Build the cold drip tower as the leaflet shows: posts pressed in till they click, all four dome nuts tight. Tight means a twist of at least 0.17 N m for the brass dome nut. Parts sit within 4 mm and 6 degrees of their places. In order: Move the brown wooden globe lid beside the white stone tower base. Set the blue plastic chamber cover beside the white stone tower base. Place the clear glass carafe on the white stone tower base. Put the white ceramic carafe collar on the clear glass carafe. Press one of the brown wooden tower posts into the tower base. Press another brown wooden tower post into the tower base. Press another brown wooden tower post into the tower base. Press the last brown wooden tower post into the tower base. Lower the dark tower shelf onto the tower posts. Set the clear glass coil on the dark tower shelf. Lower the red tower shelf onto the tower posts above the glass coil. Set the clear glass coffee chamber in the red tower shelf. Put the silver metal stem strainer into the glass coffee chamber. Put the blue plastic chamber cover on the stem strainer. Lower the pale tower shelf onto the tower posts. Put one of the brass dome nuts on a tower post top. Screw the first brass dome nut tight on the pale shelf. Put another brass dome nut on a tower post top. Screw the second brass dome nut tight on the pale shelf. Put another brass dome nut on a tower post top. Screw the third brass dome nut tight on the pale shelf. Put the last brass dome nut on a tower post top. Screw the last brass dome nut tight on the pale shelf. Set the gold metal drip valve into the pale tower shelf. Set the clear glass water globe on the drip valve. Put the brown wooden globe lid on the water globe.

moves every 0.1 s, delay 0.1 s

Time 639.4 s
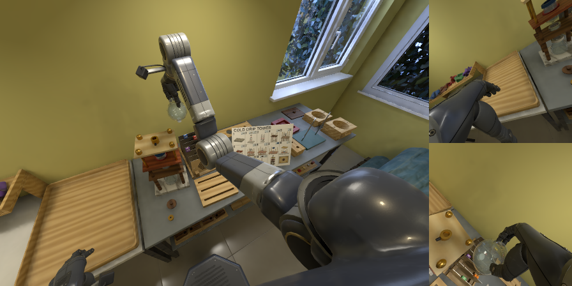C546 R452577382508599507435500576045t515515624i524575625m507575625r490543556l478542551e498582320 L405651256491599510567513427096t515512623i521394624m504394625r487393622l472396602e500614220 E474546

R449499469500484501500
R455503473500486500500
R464508478500489500500
R479515487
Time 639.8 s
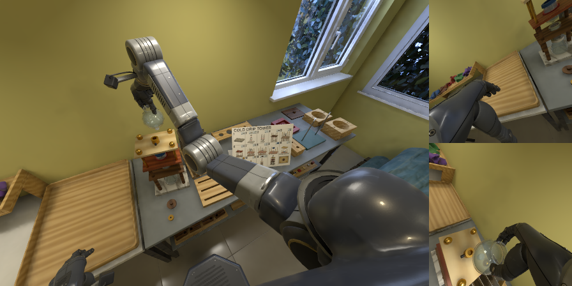C546 R432578371507599508421501561045t515515624i524575625m507575625r490543556l478542551e491579314 L406651257491599510567513427096t515512623i521394624m504394625r487393622l472396602e501614221 E474546

R493519494500499501500
R500512498
hold
hold
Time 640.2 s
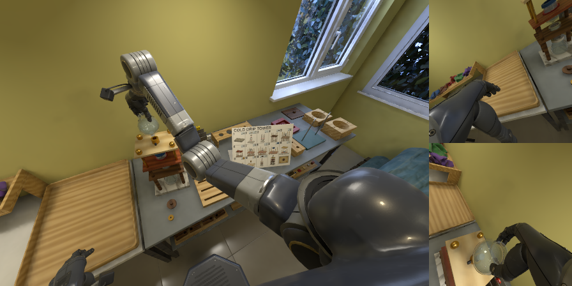C546 R429584369506599508420500560045t515515624i524575625m507575625r490543556l478542551e491583313 L405651256491599510567513427096t515512623i521394624m504394625r487393622l472396602e500614220 E474546

hold
hold
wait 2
R502500499
hold
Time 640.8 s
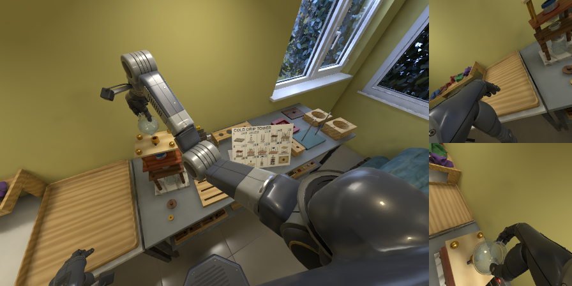C546 R430584369506599508420500560045t515515624i524575625m507575625r490543556l478542551e492584313 L406651256491599510567513427096t515512623i521394624m504394625r487393622l472396602e501614221 E474546

hold
hold
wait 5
R501503499
R501508499
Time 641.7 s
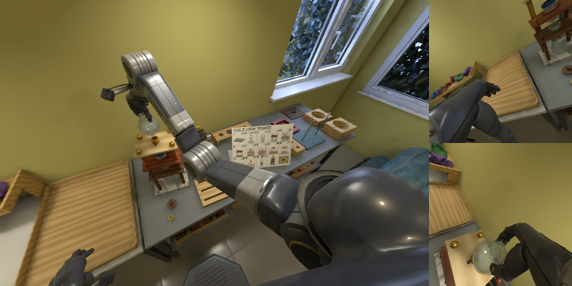C546 R430585369506599508420500560045t515515624i524575625m507575625r490543556l478542551e492584313 L406651257491599510567513427096t515512623i521394624m504394625r487393622l472396602e501614221 E474546

R501510499
R501509499t502519497
R501506499
R501503499
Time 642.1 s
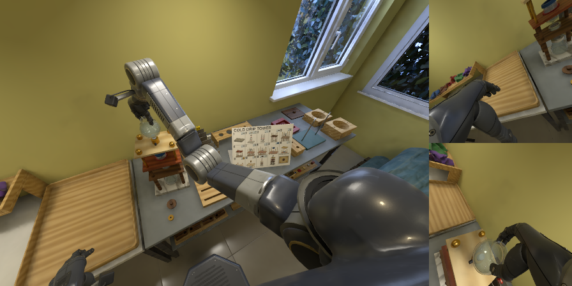C546 R430589370506599508420500560042t515517624i524574625m507575625r490543556l478542551e492587312 L406651256491599510567513427096t515512623i521394624m504394625r487393622l472396602e501614221 E474546

R500501499t502518497i499492499m499490497
Rt501517497i499491499m499490497
hold
Rt500518496m500490498
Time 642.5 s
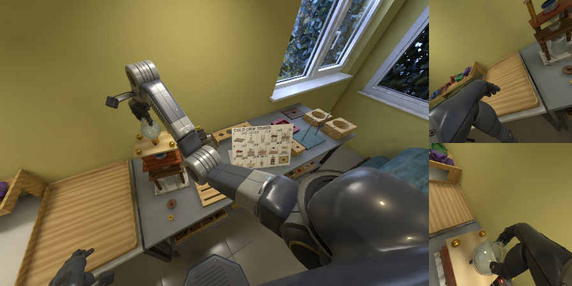C546 R429590370506599508420500560039t516519624i523572625m506574625r490543556l478542551e493587312 L406651256491599510567513427096t515512623i521394624m504394625r487393622l472396602e501614221 E474546

Ri500492498
R502503499
R502507498
R501507498
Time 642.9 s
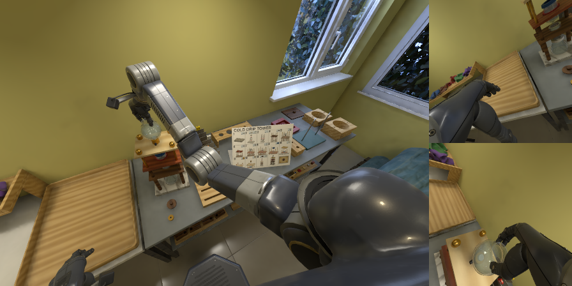C546 R430592370506599508420500560040t516518624i524572625m506574625r490543556l478542551e493589312 L406651256491599510567513427096t515512623i521394624m504394625r487393622l472396602e501614221 E474546

R501505499
R501502499
R501502499500500499500
hold
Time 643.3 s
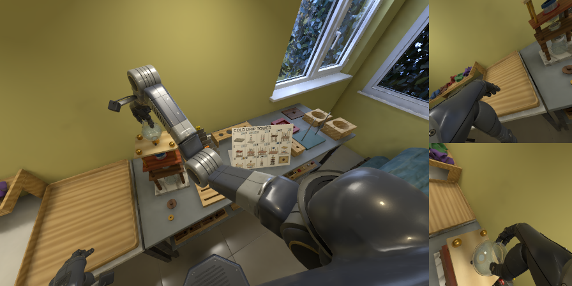C546 R429592370506599509420500560042t516516624i524572625m506575626r490543556l478542551e493590312 L405651257491599510567513427096t515512623i521394624m504394625r487393622l472396602e500614221 E474546

hold
Rt501516498i499493499m500492498
R502501499t500506500i499498500m500497500
Rt500500499i500501500m500501500
Rt500499500i500502500m500502500
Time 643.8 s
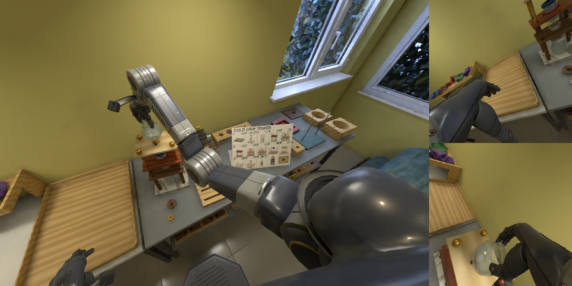C546 R429592370506599509420500560045t516514625i524573626m506575626r490543556l478542551e493589312 L405651257491599510567513427096t515512623i521394624m504394625r487393622l472396602e500614221 E474546

R502500499t500498500i500503500m500503500
R502497498t500497500i500504500m500504500
R502487493t499492500i500511500m500510500r500500503l501498502
R503478483t499495500m500508500r500499504l500499503
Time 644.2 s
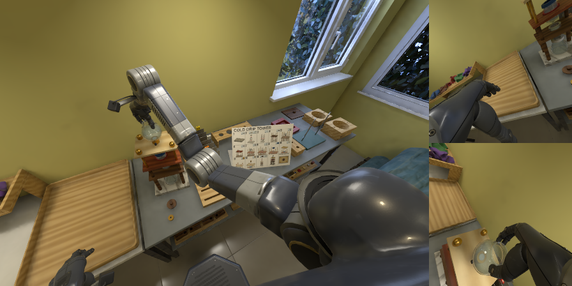C546 R430592369507599508420501560052t516511624i525578626m506580626r490543556l478542551e493589311 L405651257491599510567513427096t515512623i521394624m504394625r487393622l472396602e501614221 E474546

R507481465498498501500i499507500r500498507l500498506
R510491449496495503500i499502500
R511498440495494503500r500500503l500500503
R512505440495495503500r500500502l500500502
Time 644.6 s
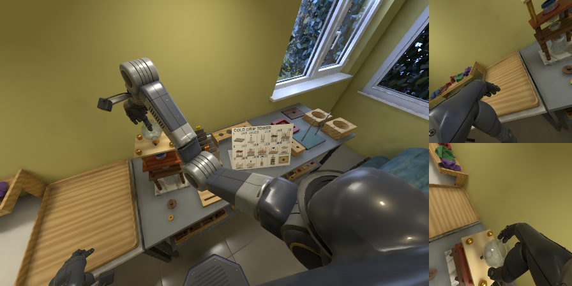C546 R433585352503600505417499556064t515507624i524586626m506586626r490541563l478539557e492595306 L406651256492599510567513427096t515512623i521394624m504394625r487393622l472396602e501614221 E474546

R510521448496496502500r500500502
R508538459497497501500
R505552475l501500501
R502560491r500499501
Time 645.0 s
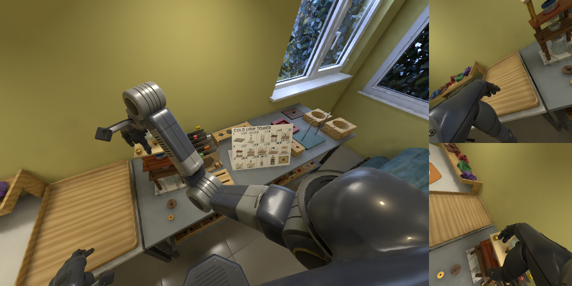C546 R436597332500600501414499552064t515507624i524586626m506586626r490541565l478539559e498612295 L405651257492599510567513427096t515512623i521394624m504394625r487393622l472396602e500614221 E474546

R501563498
R501562499
R501562499
R501562499
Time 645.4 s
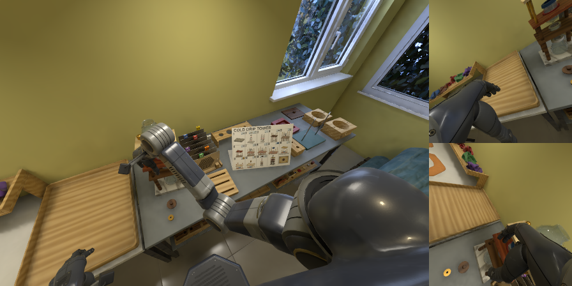C546 R436625331500600500414500552064t515507624i524586626m506586626r490540566l479539560e511624286 L405651257491599510567513427096t515512623i521394624m504394625r487393622l472396602e500614221 E474546

R501562499
R501562499
R501563499
R501562499
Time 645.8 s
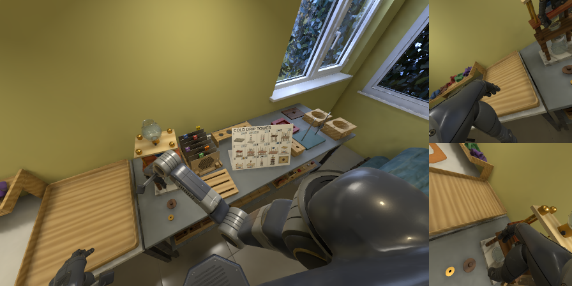C546 R436653331500600500414500552064t515507624i524586626m506586626r490540566l479539560e521631279 L405651257491599510567513427096t515512623i521394624m504394625r487393622l472396602e500614221 E474546

R501561500
R501559500
R500552499
R500544499
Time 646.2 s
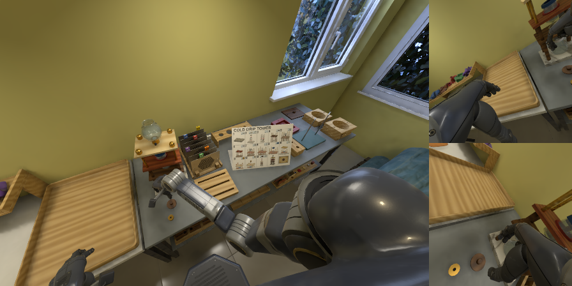C546 R437680331501600500414501552064t515507624i524586626m506586626r490540566l479539560e525632277 L405651257491599510567513427096t515512623i521394624m504394625r487393622l472396602e500614221 E474546

R500534500
R500524500
R500512499
R501503499
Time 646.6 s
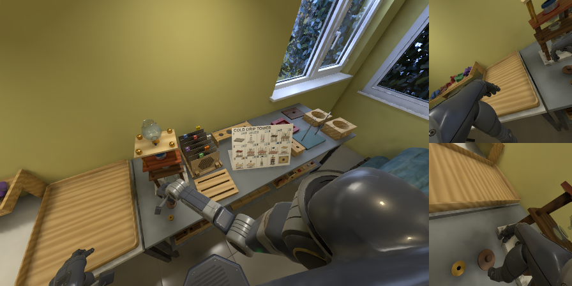C546 R436694331500600500414500552064t515507624i524586626m506586626r490540566l479539560e524632277 L405651257491599510567513427096t515512623i521394624m504394625r487393622l472396602e500614221 E474546

hold
hold
R503505501t500504500i500497500m500495500
R506512503499500500500t500512500i500489500m500488500
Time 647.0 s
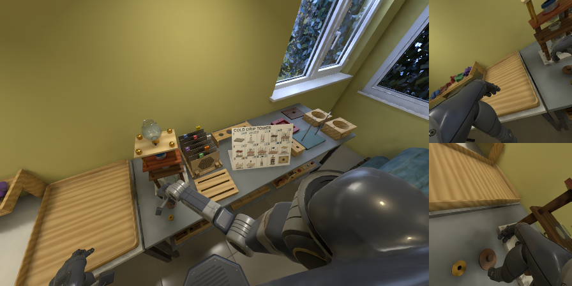C546 R436695331500600500414500552064t515507624i524586626m506586626r490540566l479539560e524632277 L405651257491599510567513427096t515512623i521394624m504394625r487393622l472396602e500614221 E474546

R505517503t500512500i500489500m500488500
R502520501t500511500i500488500
R501518499t500503500i500494500m500494500
R500513499t500502500i500496500
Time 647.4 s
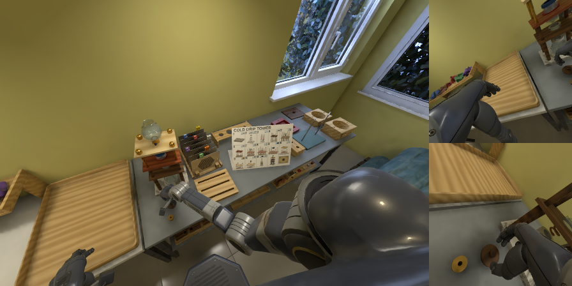C546 R438703332500600499414501552038t515520624i524573626m506574626r490540566l479539560e523631278 L405651257491599510567513427096t515512623i521394624m504394625r487393622l472396602e500614221 E474546

R500509499t500499500m500499500
R500507499t500506499i500496499m500497498r500500499l500500499
Rt500503500i500499500m500500499r500501500l500499500
Rt500504499i500498499m500498499
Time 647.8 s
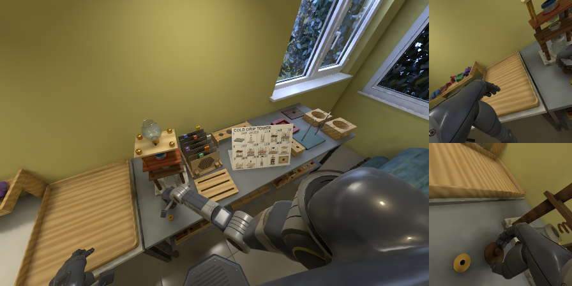C546 R438707332500600499414500552031t515523624i524569625m506570625r490540566l479539559e522631279 L405651257491599510567513427096t515512623i521394624m504394625r487393622l472396602e500614221 E474546

R501499499t500499500i500502500m500501500r500500501
R501500499
Rt500502501i500497501m500497501
Rt500504501
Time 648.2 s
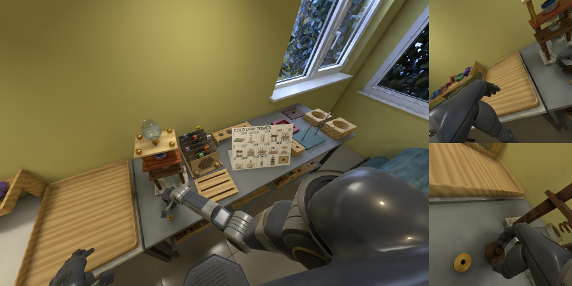C546 R438707332500600499414500552031t515524624i524569625m506570625r490540566l479539560e522631279 L405651257491599510567513427096t515512623i521394624m504394625r487393622l472396602e500614221 E474546

Ri500495500m500496500
Rt500506500i500494500m500495500
Rt500506500i500494500m500495500
Rt500506500i500494500m500495500
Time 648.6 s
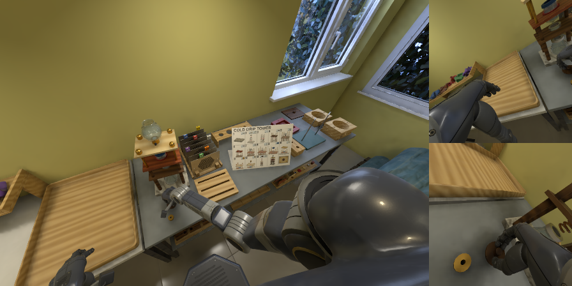C546 R438707332500600499414500552017t515530625i524562626m506563625r490540566l479539560e522631279 L405651257491599510567513427096t515512623i521394624m504394625r487393622l472396602e500614221 E474546

Rt500506500i500493500m500495500
Rt500504500i500498500m500495500
Rt500501499m500495500
R501497499t500507498i499495498m500499499r500500499
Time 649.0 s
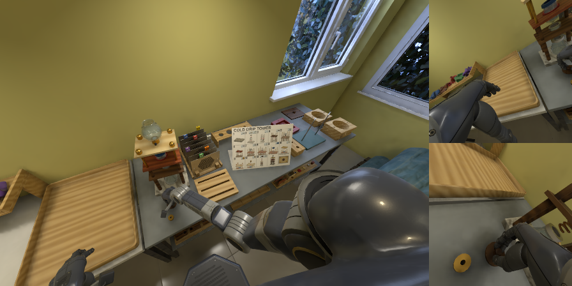C546 R438707332500600499414500552012t515532625i524559626m506559626r490540566l479539560e522631279 L405651257491599510567513427096t515512623i521394624m504394625r487393622l472396602e500614221 E474546

R501484499t501511497i499493498m500497498r500500497l500501498e502502494
R500468500m500498498l501500497
R500453500500502500500r500500497l501501497
R500443501500505500500t501510497m500496498r500500497l501501497
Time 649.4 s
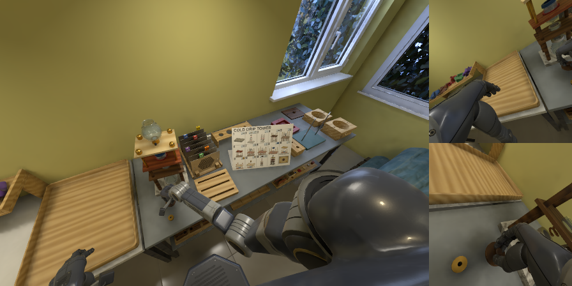C546 R438694332500600500415500553011t515534625i524558626m506560625r490540563l479539557e525632276 L405651257491599510567513427096t515512623i521394624m504394625r487393622l472396602e500614221 E474546

R500438501500507500500t501511497i498493498r500500497
R500435502500507500500m500495498r500500497l500500498
R500434502500507499500r500500497l500500498
R499434502499507499500l500500498
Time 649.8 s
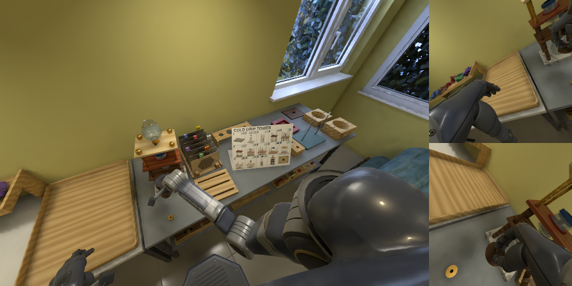C546 R438666333500600500421500561010t515534625i524558626m506559625r490540560l479540554e523632276 L405651257491599510567513427096t515512623i521394624m504394625r487393622l472396602e500614221 E474546

R499435501499507500500t502512496r500501497l500501498
R500434501500507500500
R500434501500506499500
R499434501500506499500t501511497i498492497r500501499l500501499
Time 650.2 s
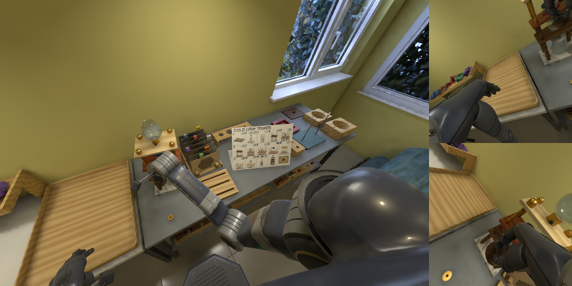C546 R438638333499600500428500569010t515534625i524558626m506559625r490541557l478541552e514627282 L405651257491599510567513427096t515512623i521394624m504394625r487393622l472396602e500614221 E474546

R499434502500507500500
R500434502499507500500
R500434501500507499500r499501499
R499434501500507499500e464462517
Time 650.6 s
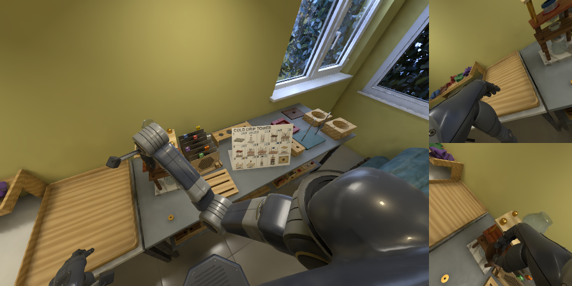C546 R437609335500600500436500577010t515534625i524558626m506559625r490542556l478542551e499616290 L405651257491599510567513427096t515512623i521394624m504394625r487393622l472396602e500614221 E474546

R499435505500506500500e465457517
R499437511500506500500
R497443523500507500500
R493452535500507500500
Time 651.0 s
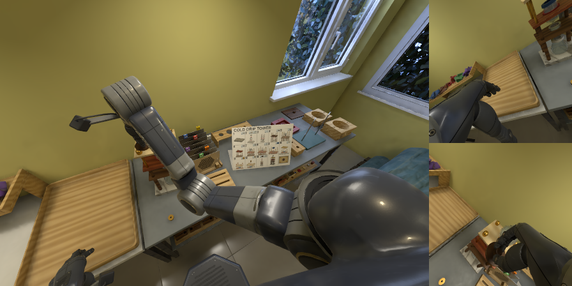C546 R436581340500600500444500583010t515534625i524558626m506559625r490542556l478542551e486595299 L406651257491599510567513427096t515512623i521394624m504394625r487393622l472396602e501614221 E474546

R491470547500507500500
R490487555500506500500
R490500552501505501500
R492509543501504501500
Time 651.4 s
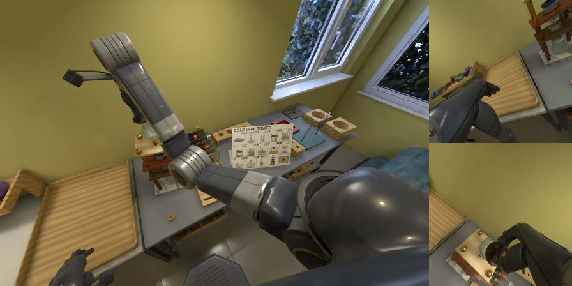C546 R431573362500600499452501588010t515534625i524558626m506559625r490542556l478542551e485579307 L405651257491599510567513427096t515512623i521394624m504394625r487393622l472396602e501614221 E474546

R495517525
R498520509501501501500
R500514501
hold
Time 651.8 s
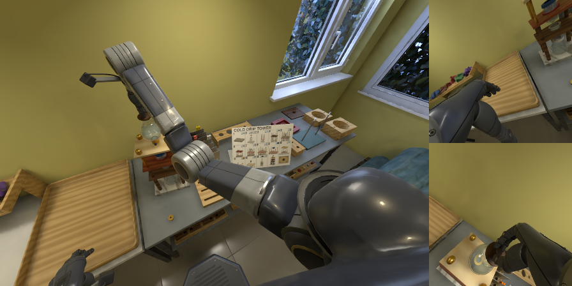C546 R430580370500600499454501589010t515534625i524558626m506559625r490542556l478542551e487580309 L406651256491599510567513427096t515512623i521394624m504394625r487393622l472396602e501614221 E474546

hold
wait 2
Rt503512497i499493498r500501500
hold
hold
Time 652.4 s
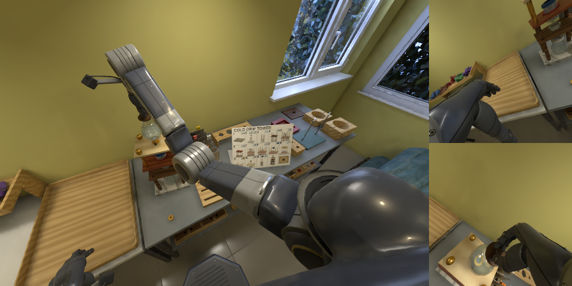C546 R430580370500600499454500589010t516534625i524558626m506559625r490543556l478542551e487580309 L406651257491599510567513427096t515512623i521394624m504394625r487393622l472396602e501614221 E474546

hold
R502504498500500502500
R503509498
R503508499500500501500
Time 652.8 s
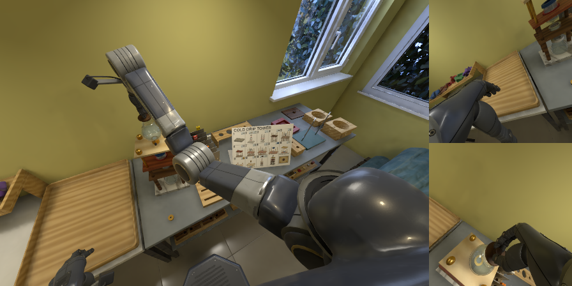C546 R430582369498600499454500589010t516534625i525558626m506559625r490543556l478542551e487583308 L406651257491599510567513427096t515512623i521394624m504394625r487393622l472396602e501614221 E474546

R502505499t500511496i498492497
R501506499
R501507499
R501506499
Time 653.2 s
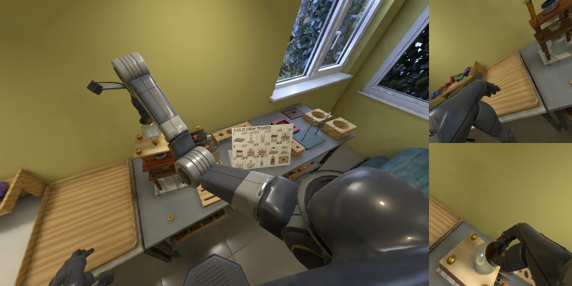C546 R430585369498600499454500589010t515534625i525558626m506559625r490543556l478542551e488585308 L405651257491599510567513427096t515512623i521394624m504394625r487393622l472396602e500614221 E474546

R501504499
hold
hold
hold
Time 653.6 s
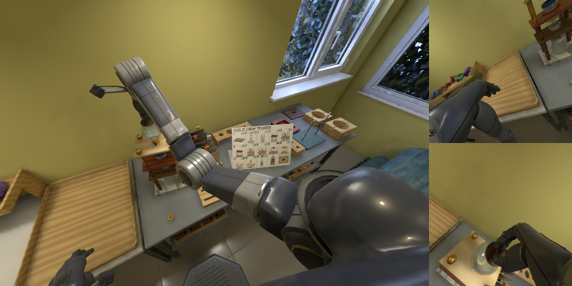C546 R430587369498600499454500589010t515534625i525558626m506559625r490543556l478542551e488586308 L406651257491599510567513427096t515512623i521394624m504394625r487393622l472396602e501614221 E474546

Rt501506499i499497499m500498499
Rt500501500i500499500m500499500
Rt500499500i500501500m500502500
Rt500497500i500503500m500503500
Rt500496500i500504500m500504500
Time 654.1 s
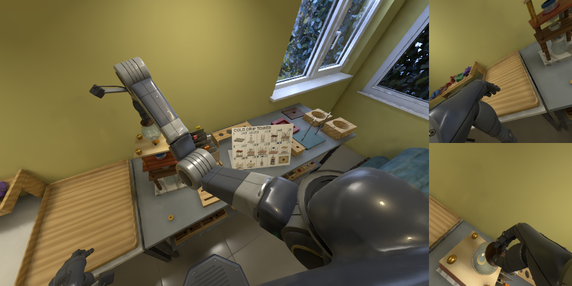C546 R430587369498600499454500589014t515532625i525560626m506561625r490543556l478542551e488586308 L406651257491599510567513427096t515512623i521394624m504394625r487393622l472396602e501614221 E474546

Rt500493500i500510500m500508500r500499502l500499501
Rt500494499i499509499m500508500r500500504l500500503
Ri499506499m500505500r500499504l500499503
Rr500498506l501497504
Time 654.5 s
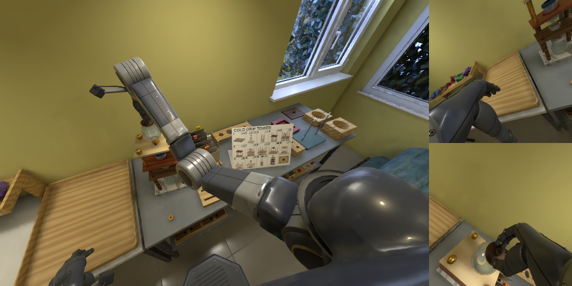C546 R430587369498600499454500589029t515525624i524569625m506570625r490542560l478541554e488586308 L406651257491599510567513427096t515512623i521394624m504394625r487393622l472396602e501614221 E474546

Rt500499500r500498505l501498504
Rr500499504l501499504
R501499499
R503492498r500500502l500500502
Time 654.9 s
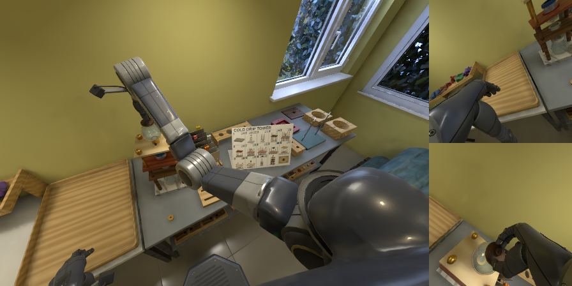C546 R430587369498600499454500589031t515524624i524570625m506570625r490540565l479539558e488586308 L406651257491599510567513427096t515512623i521394624m504394625r487393622l472396602e501614221 E474546

R507481498
R517473497
R532472495
R542475493
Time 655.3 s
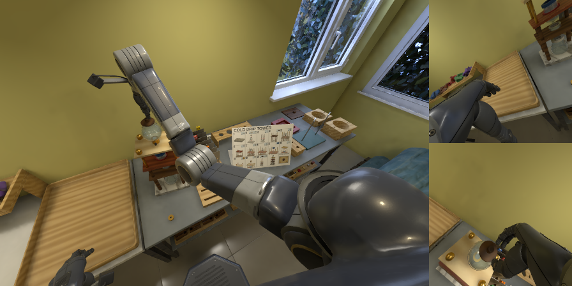C546 R438577368498600500454499589031t515524624i524570625m506570625r490540566l478539559e489583310 L406651257492599510567513427096t515512623i521394624m504394625r487393622l472396602e501614221 E474546

R544478493
R541482494
R534485494
R523490496
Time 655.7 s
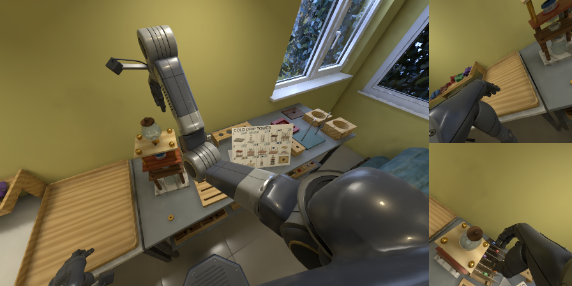C546 R455569366497600500454499589031t515524624i524570625m506570625r490540566l478539559e492584314 L405651257491599510567513427096t515512623i521394624m504394625r487393622l472396602e500614221 E474546

R510495498500500500500
hold
hold
R501500498
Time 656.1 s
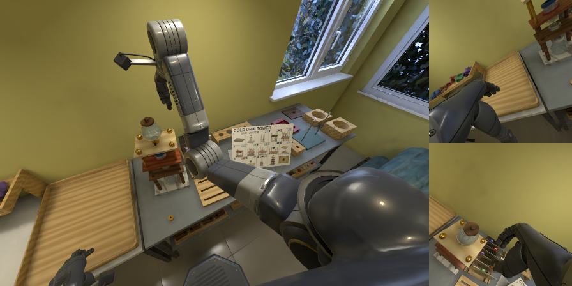C546 R457567366497600500454499589031t515524624i524570625m506570625r490540566l478539559e493584314 L405651257491599510567513427096t515512623i521394624m504394625r487393622l472396602e500614221 E474546

hold
hold
hold
hold
